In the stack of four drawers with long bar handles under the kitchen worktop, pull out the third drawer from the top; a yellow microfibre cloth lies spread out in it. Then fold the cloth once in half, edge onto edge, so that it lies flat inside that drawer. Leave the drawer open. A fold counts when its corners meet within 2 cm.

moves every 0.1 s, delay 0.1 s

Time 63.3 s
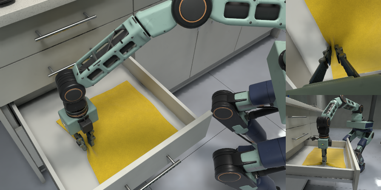C549 R449698371500600500578500562016e523588395

hold
hold
R501504500500500500497
R501504500500500500497
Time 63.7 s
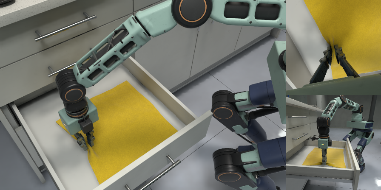C549 R449698371500600500578500562011e523588395

hold
hold
R500503500500500499497
hold
R500504499
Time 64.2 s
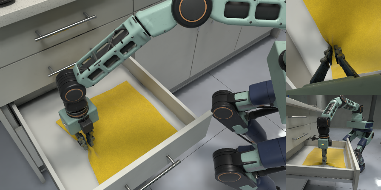C549 R449698371501600500578499562009e523588395

hold
hold
hold
R501504500
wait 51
R500501500
R501500499
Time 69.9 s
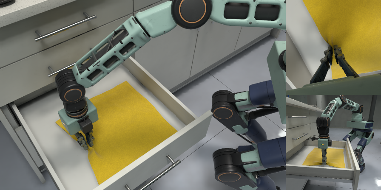C549 R449698371501600500578499562008e522588395

R501498500
R502494501499500501500
R502490502
R504488503500500500500
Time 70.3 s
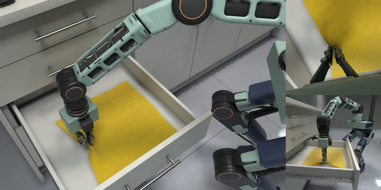C549 R450696371500600499578500562008e523586396

R505489503
R505489504
R506489505
R508489506
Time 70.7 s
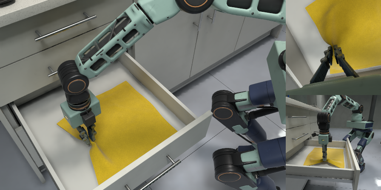C549 R452691373500600500578500562008e524580398

R508488507
R509489507
R510490507
R511491508
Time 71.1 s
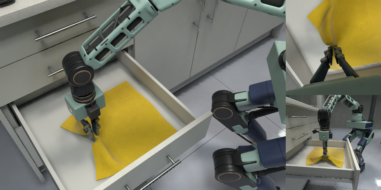C549 R456687376500600500578500562008e526573402

R511493509
R512494510
R512495511
R512496510500500499500
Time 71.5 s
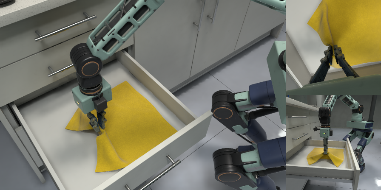C549 R461683380500600500578500562008e528566405

R507498506
R503500502
hold
R500500500
hold
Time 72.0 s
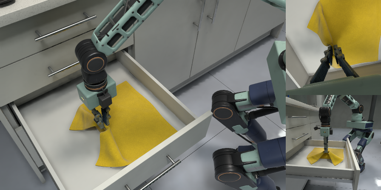C549 R463683382501600499578500562008e530563408

R502498502
R506496505
R510496508
R512499510
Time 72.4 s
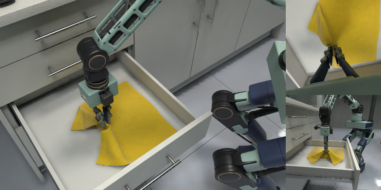C549 R465682383501600500578500562008e531561409

R513501511
R514501511
R514501511
R513501511
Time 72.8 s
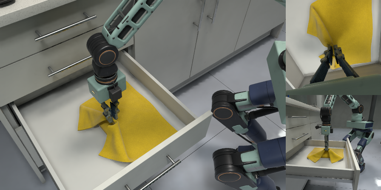C549 R471682388501600500578500562008e533557412

R513502510
R513503511
R511502509
R509502508
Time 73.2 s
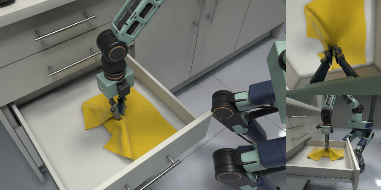C549 R476683392500600500578500562008e536554415

R506501505
hold
hold
hold
hold
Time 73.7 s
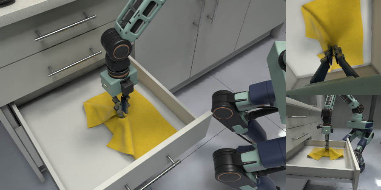C549 R478683394501600500578500562008e537552416

hold
R503501501
R507502504500501500500
R509504506
R509506507
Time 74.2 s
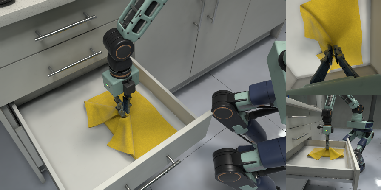C549 R480684395501600500579500562008e537552417

R509508507
R509509508
R509510507
R508509506
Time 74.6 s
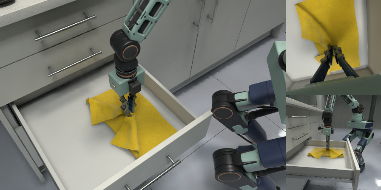C549 R484687398501600500579500562008e538552418

R508510506
R507509506
R504505503
hold
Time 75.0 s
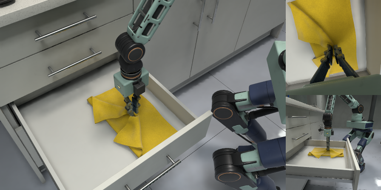C549 R487691401501600499579500562008e538553420

hold
hold
R500504501501499500500
R500508502
R500509502
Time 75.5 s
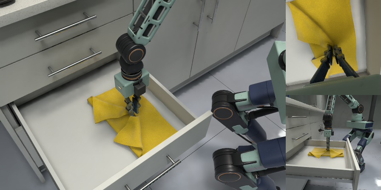C549 R487692401501600500578500562008e537553419

R500507501500500501506
R500505500
R500502499500500500516
hold
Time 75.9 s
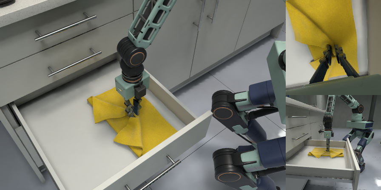C549 R487695401500600500578500562016e536555419

hold
hold
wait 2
R500494500
R500488501499500500500
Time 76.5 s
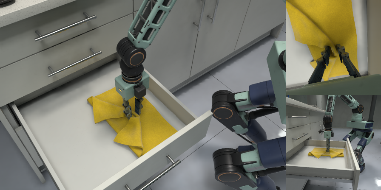C549 R487695401500600500578500562028e536555419

R500483501
R500481499
R497482494500502500500
R494486488500504499500
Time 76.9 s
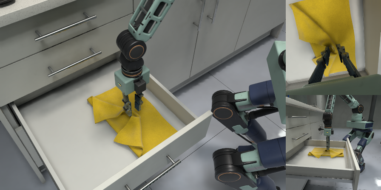C549 R487688401500600499578500562028e539550420

R491487483500505499500
R489487481500506500500
R488489479500507500500
R487493478500507500500
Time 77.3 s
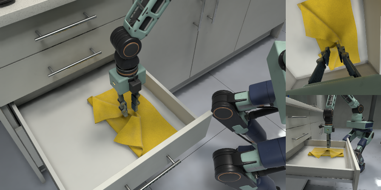C549 R484682395500600499583500556028e539548416

R487497477500507500500
R487501477500507500500
R488504480500507500500
R489506482500507500500
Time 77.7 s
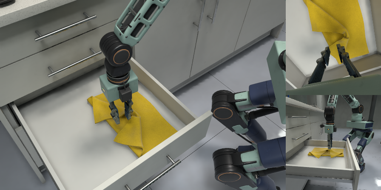C549 R478680385501600500588500547028e536551409

R490507484500506500500
R492508486500504501500
R495505492500502501500
R498502497
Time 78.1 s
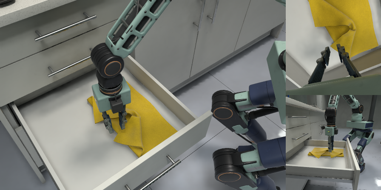C549 R474683378501600500592499539028e533555404

hold
hold
R499506500
R498513499500501500500
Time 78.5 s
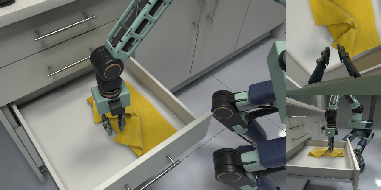C549 R474684377500600500592500539028e533556403

R498517498
R498516497
R498514497
R499511498
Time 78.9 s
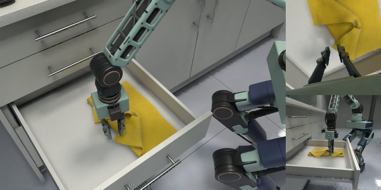C549 R473690376501600500593500538028e530560402

hold
hold
R500500500
hold
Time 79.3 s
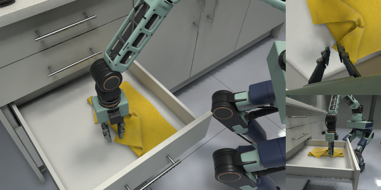C549 R473693376500600500592500538028e529562401

hold
R499502500
R499504500
R499506500
R499505501
